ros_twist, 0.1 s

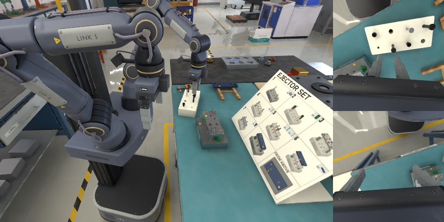R 302 -242 281, 0 0 -100, 0 100 0, 110. L 397 147 131, 0 -1 -100, 28 96 0, 28. Base. Camera 433 -616 589, -19 76 -62, 97 22 -2

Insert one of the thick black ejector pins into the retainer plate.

right_twist: {linear: {x: 0.000, y: 0.000, z: 0.000}, angular: {x: 0.00, y: 0.00, z: 0.00}}
right_gripper: {position: 0.110}
left_twist: {linear: {x: -0.012, y: 0.031, z: -0.032}, angular: {x: 0.00, y: 0.00, z: 0.00}}
left_gripper: {position: 0.028}
cmd_vel: {linear: {x: 0.000, y: 0.000}, angular: {z: 0.00}}
